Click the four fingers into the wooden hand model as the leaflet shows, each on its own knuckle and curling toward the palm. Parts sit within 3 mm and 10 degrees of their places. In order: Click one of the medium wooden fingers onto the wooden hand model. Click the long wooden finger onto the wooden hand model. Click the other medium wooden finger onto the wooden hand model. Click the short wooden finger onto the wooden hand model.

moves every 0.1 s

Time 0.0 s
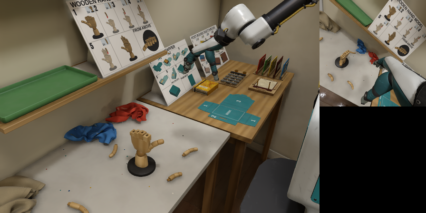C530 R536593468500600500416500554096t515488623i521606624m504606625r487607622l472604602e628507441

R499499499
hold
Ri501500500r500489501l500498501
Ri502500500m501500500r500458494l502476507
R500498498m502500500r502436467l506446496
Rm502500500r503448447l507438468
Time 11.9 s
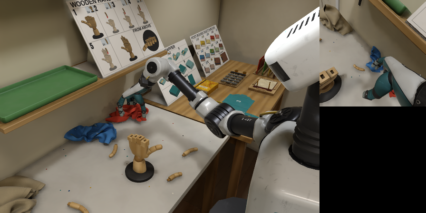C530 R472645482503599490404506526077t515500625i524592625m506593625r490540566l479539560e554626444

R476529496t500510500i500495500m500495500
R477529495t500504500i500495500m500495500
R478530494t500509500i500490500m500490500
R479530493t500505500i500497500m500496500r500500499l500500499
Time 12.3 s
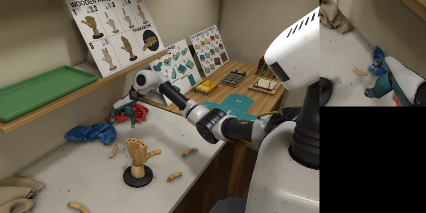C530 R462657481503599490404506526063t515508625i524585625m506586625r490540566l479539560e547629439

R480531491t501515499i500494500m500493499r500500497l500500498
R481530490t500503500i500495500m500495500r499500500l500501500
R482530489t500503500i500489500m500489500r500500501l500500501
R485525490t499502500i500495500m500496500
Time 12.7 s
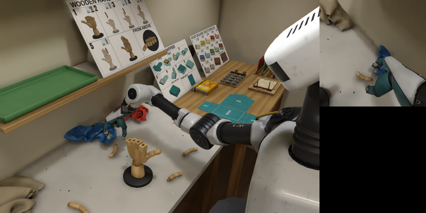C530 R454670478503599490404506526046t515516624i524577626m506578625r490540566l478539559e541631435

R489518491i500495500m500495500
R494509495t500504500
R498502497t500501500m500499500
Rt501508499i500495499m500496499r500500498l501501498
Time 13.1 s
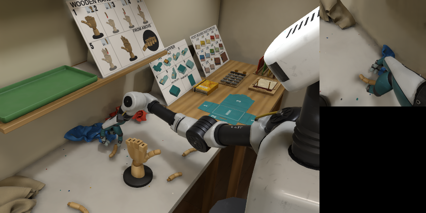C530 R451676476503599490404505526038t515520624i523573626m506573625r490540566l478539560e538632433

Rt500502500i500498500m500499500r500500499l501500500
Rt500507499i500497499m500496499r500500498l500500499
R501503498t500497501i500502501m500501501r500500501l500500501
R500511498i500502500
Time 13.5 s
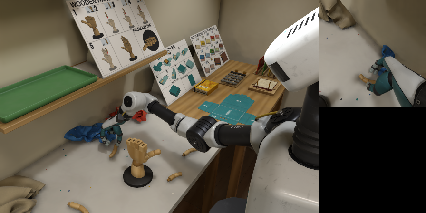C530 R451676476503599490404505526030t515525624i523570625m506570625r490540565l479539559e538632433

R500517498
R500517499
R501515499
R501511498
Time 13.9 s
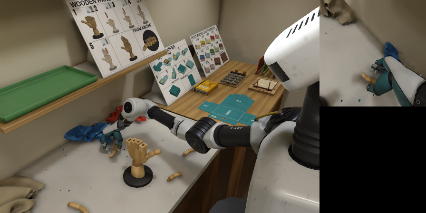C530 R451683476503599490404505526036t515521625i524572625m506572626r490540566l479539560e538633432

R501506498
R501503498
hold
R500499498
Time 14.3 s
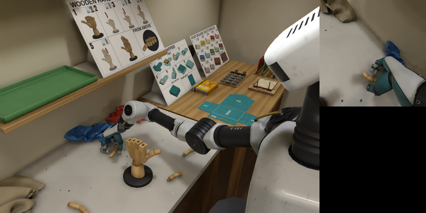C530 R451686476503599490404505526036t515521625i524572625m506572626r490540566l479539560e538633431

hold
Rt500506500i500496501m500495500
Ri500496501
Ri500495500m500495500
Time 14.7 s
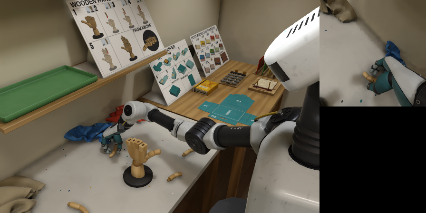C530 R451686476503599490404505526027t515526625i524569626m506568626r490540566l479539560e537633431

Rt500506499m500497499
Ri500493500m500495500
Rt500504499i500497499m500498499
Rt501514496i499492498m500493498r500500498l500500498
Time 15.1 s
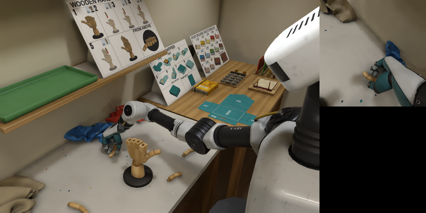C530 R451686476503599490404505526017t516531624i524563625m506564625r490540566l479539560e537633431

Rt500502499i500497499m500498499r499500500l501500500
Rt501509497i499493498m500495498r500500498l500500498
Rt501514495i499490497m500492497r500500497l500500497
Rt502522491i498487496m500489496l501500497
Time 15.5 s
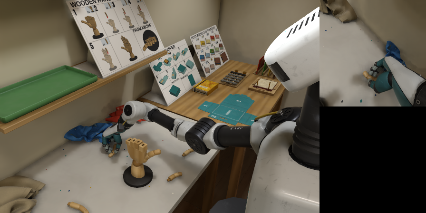C530 R451686476503599490404505526009t516536623i523559624m506560623r490540563l478539557e537633431

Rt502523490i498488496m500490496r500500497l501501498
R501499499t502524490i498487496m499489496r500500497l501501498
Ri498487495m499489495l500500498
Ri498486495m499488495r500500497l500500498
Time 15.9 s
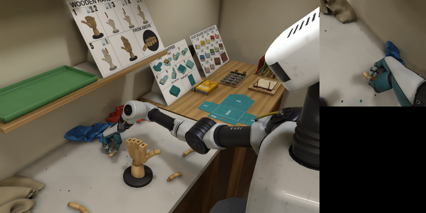C530 R450686476502599490404505526006t516537622i523558625m506559624r490540560l479540554e537633431

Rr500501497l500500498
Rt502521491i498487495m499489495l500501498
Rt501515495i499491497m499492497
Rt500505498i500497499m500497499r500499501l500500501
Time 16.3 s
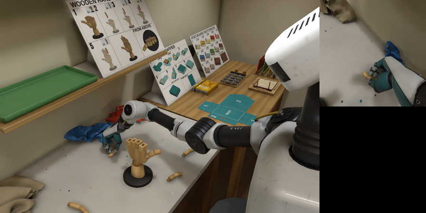C530 R450685476502599490404505526007t516537623i524558625m506559625r490541557l478541552e537633431

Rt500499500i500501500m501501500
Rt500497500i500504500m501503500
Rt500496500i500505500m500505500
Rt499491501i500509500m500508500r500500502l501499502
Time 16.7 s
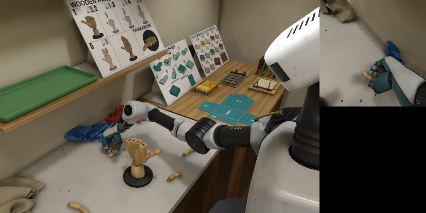C530 R451686476503599490404505526015t516533623i524562625m506563625r490540559l478540553e537633431

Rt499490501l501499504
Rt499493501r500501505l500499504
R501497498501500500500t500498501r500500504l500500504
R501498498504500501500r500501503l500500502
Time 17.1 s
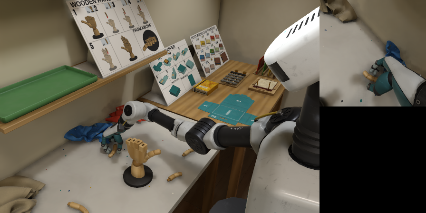C530 R451686476503600491404505526029t515525624i524569625m507569625r490540564l479539558e538633431

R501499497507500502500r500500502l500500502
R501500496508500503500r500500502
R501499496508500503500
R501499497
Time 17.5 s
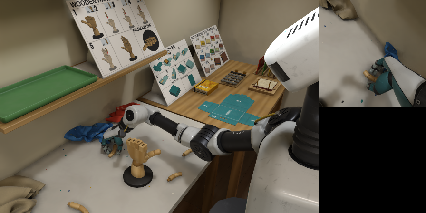C530 R451687476499600501404499526028t515526624i524569625m507569625r490540566l478539560e541639429

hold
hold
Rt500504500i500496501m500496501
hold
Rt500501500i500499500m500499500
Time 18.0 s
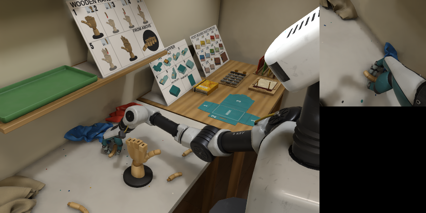C530 R451687476499600501404499526022t515528625i524566626m507565626r490540566l478539560e542639429

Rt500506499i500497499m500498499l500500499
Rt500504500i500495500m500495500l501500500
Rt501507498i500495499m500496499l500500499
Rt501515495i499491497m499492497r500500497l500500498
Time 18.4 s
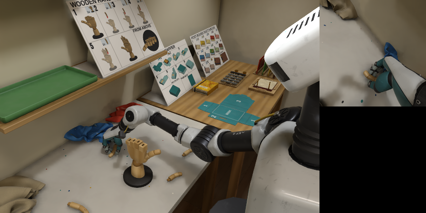C530 R451687476499600501404499526015t515532624i524562625m507562625r490540566l479539559e542639429

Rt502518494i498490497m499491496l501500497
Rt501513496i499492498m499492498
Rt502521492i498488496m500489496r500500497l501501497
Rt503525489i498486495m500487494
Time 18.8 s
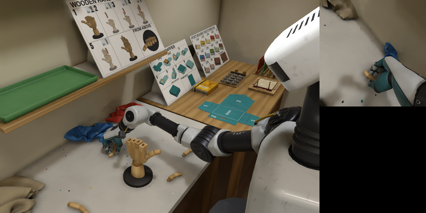C530 R451687476499600501404499526010t515535623i523560625m506560625r491540562l479540555e542639429

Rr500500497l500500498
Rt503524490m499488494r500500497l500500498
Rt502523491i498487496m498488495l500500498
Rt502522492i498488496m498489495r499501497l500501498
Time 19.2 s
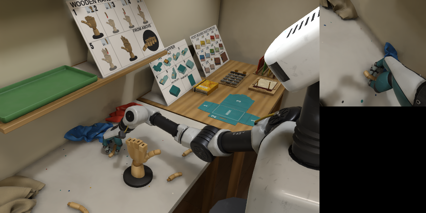C530 R451687476499600501404499526010t515535623i524560625m506560625r491540559l479540553e542639429

Rt502520492i498489496m499490495l500501498
R500496499t502518493i498490496m500491496
R499493501t502517494r500501499l500501499
R499488502i499491497m500492497
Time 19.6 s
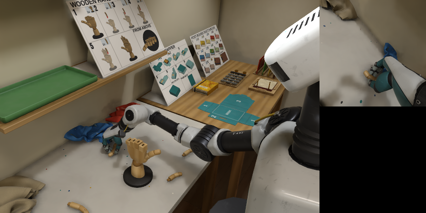C530 R450685476499600501404499526010t515535623i523560625m506560625r490541557l479541551e542639429

R499483503t502516494r500502499
R500479504
R502476504
R505471504
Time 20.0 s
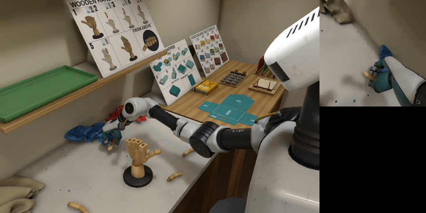C530 R451678478499600502404499526010t515535623i524560625m507560625r490543556l478542551e541637431

R508465505
R510459505
R511458504
R514458501
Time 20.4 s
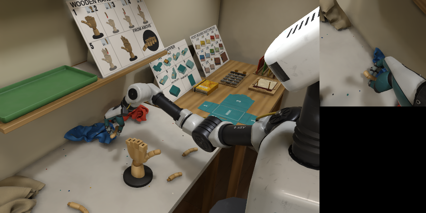C530 R454663480499600502404498526010t515535623i524560625m507560625r490543556l478542551e543634435

R517459498
R520459495
R521460494
R520461494
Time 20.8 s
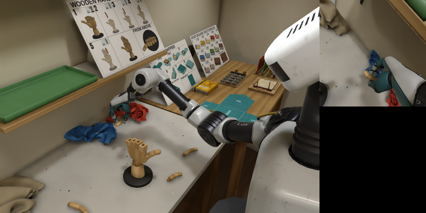C530 R462647479499600502404498526010t515535623i524560625m507560625r490543556l478542551e549631439

R520461495
R520461495
R521461495
R521461495
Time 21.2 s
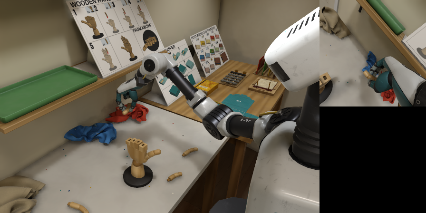C530 R469634478499600502404498526010t515535623i524560625m507560625r490543556l478542551e553627443

R522461495
R520465495
R517471495
R511480496
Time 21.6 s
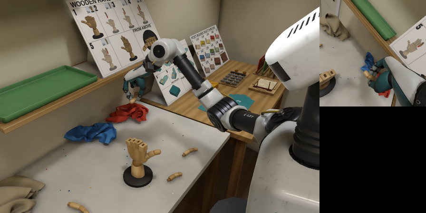C530 R477620476499600502404498526010t515535623i524560625m507560625r490543556l478542551e557621447

hold
hold
hold
hold
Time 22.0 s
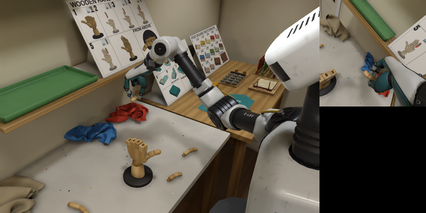C530 R478619476499600501404499526010t515535623i524560625m507560625r490543556l478542551e557621447

B500501500
B501510500
B503525500
B505538500
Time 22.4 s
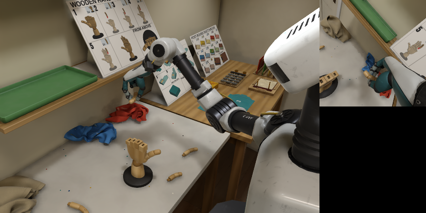C530 R476620474499600501404499526010t515535623i524560625m507560625r490543556l478542551e554621443

B506545500
R498496495 B506543500
B504531500
B502513500
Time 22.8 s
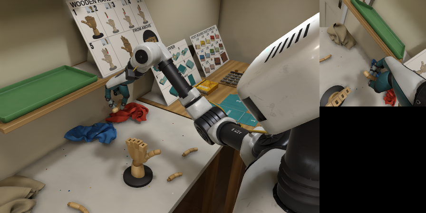C530 R464618455499600502403499526010t515535623i524560625m507560625r490543556l478542551e545621429

hold
hold
hold
hold
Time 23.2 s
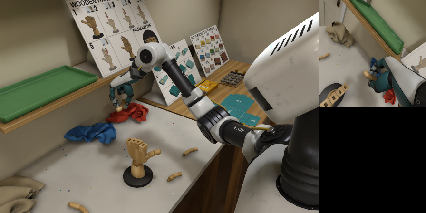C530 R467620459499600501404499526010t515535623i524560625m507560625r490543556l478542551e545620429

hold
hold
hold
hold
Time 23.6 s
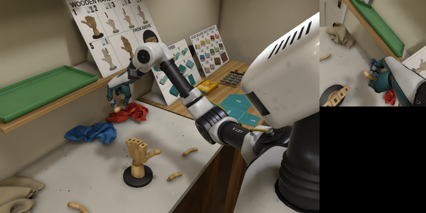C530 R465619457499600502404499526010t515535623i524560625m507560625r490543556l478542551e545620429

hold
hold
B500501500
B501509500
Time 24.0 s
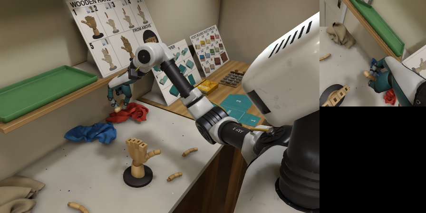C530 R466619457499600501404499526010t515535623i524560625m507560625r490543556l478542551e545620429

B503522500
B504530500
B503527500
B502514500
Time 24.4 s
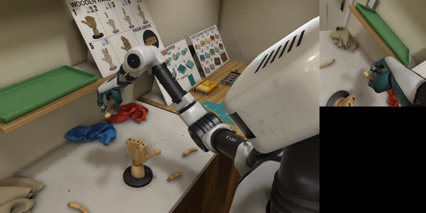C530 R458618446499600502403499526010t515535623i524560625m507560625r490543556l478542551e538621420

hold
hold
hold
hold
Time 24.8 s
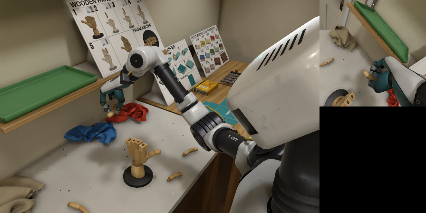C530 R460620450499600501404499527010t515535623i524560625m507560625r490543556l478542551e539620420

hold
hold
Rt501516495m499491496
hold
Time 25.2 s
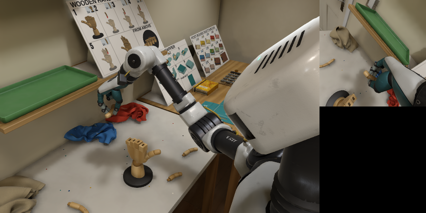C530 R459619448499600502404499526010t515534624i524560625m506560625r490543556l478542551e538620419

hold
hold
R500499499500499504500
R500501499499499508500t501515495i499492497m499492496
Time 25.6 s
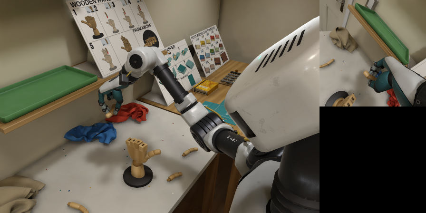C530 R459619448496600501403496526010t515534624i524559625m506560625r490543556l478542551e540621419

R502503501498499513500
R503502501497499517500
R503500500495499519500m500493497
R503498499494500518500
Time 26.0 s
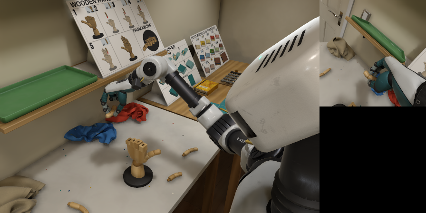C530 R459620449474596496406476525010t515534624i524559625m506560625r490543556l478542551e553623421

R502496498494501518500
R501495497494501518500
R502493496493502518500
R502492496493503517500
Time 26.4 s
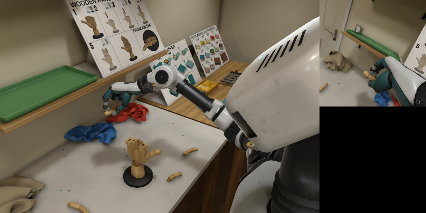C530 R459618448451587489415456530010t515534624i524559625m506560625r490543556l478542551e567622421

R501491496492504517500
R500491496492505517500
R500491496491506516500
R500491495491506516500
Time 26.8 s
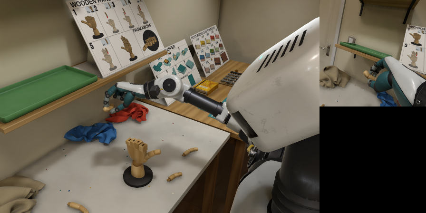C530 R459615447432572484429443542010t515534624i524559625m506560625r490543556l478542551e577620420

R500491495491506515500
R500491495491507515500
R500490495491508515500
R501491494491509514500
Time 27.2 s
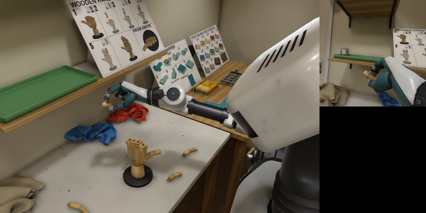C530 R458611445418554483447436556010t515534624i524559625m506560625r490543556l478542551e584618419

R502492494490509513500
R502492494491509513500
R501493495492508511500
R501495496494507508500e500519491
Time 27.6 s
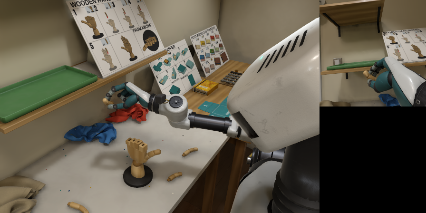C530 R459608444409539488464436568010t515534624i524559625m506560625r490543556l478542551e587621416

R501496497494506506500e502505497
R502496496494505506500e505492502
R504495494493506508500
R506494493491508510500
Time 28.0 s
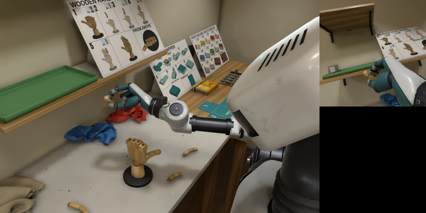C530 R461607443404529493476440577010t515534624i524559625m506560625r490543556l478542551e589619416

R508497493489510511500
R509499494489511511500
R510501495489511510500
R511503497488512509500
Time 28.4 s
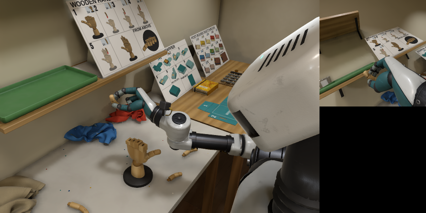C530 R465607442401514504496451587010t515534624i524559625m506560625r490543556l478542551e589630410

R513504498488512508500
R513505498488512508500
R513506498488512508500
R513507498487512508500
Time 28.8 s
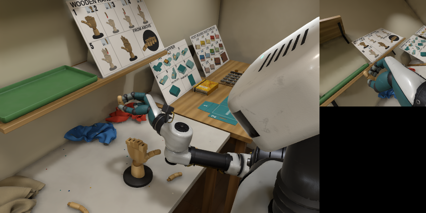C530 R471609442402505519516468593010t515534624i524559625m506560625r490543556l478542551e586643401

R514507498488512508500
R514507498488512508500
R514507497488512508500
R514507497487512507500
